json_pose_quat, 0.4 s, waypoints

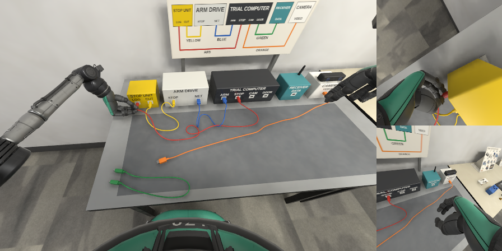R 418 -406 238, 5 32 -95, 68 -70 -20, 19, tips 17 49 121, 21 82 126, 4 83 125, -10 40 66, -21 39 59. L 567 243 42, 12 -85 -51, 18 -48 86, 0, tips 13 -38 123, 28 -55 125, 6 -50 125, -10 -41 58, -21 -40 53. Base. Head 0 49. Camera 112 0 527, 59 0 -80, 0 -100 0
{"right": {"position": [0.418, -0.406, 0.238], "rotation": [0.142, -0.918, -0.360, -0.082], "gripper": 0.019, "thumb": [0.017, 0.049, 0.121], "index": [0.021, 0.082, 0.126], "middle": [0.004, 0.083, 0.125], "ring": [-0.010, 0.040, 0.066], "little": [-0.021, 0.039, 0.059]}, "left": {"position": [0.567, 0.243, 0.042], "rotation": [0.497, 0.861, 0.110, 0.006], "gripper": 0.000, "thumb": [0.013, -0.038, 0.123], "index": [0.028, -0.055, 0.125], "middle": [0.006, -0.050, 0.125], "ring": [-0.010, -0.041, 0.058], "little": [-0.021, -0.040, 0.053]}, "base": [0.000, 0.000, 0.000], "head": [-0.001, 0.848]}

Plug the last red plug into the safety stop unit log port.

{"right": {"position": [0.419, -0.406, 0.237], "rotation": [0.142, -0.919, -0.360, -0.081], "thumb": [0.016, 0.048, 0.121], "middle": [0.004, 0.083, 0.126], "ring": [-0.010, 0.040, 0.065], "little": [-0.022, 0.039, 0.059]}, "left": {"position": [0.577, 0.243, 0.043], "rotation": [0.497, 0.861, 0.109, 0.011], "thumb": [0.019, -0.071, 0.106], "index": [0.020, -0.037, 0.117], "middle": [0.005, -0.033, 0.114], "ring": [-0.011, -0.042, 0.057], "little": [-0.021, -0.041, 0.051]}, "head": [-0.002, 0.847]}
